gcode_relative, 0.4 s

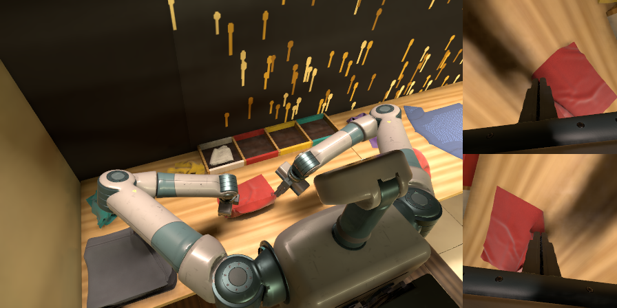R 472 -118 83, 27 17 -95, -88 -35 -31, 2. L 484 111 74, 24 -8 -97, 83 -49 25, 2. Base. Camera -118 326 1097, 63 -25 -73, -37 -93 -1

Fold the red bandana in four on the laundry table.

T1 G91 G1 X-0.7 Y-0.2 Z-1.0 A0.0 B0.0 C0.0 S0.5
T2 G91 G1 X-0.9 Y-0.3 Z-0.6 A0.0 B0.1 C-0.5 S5.0
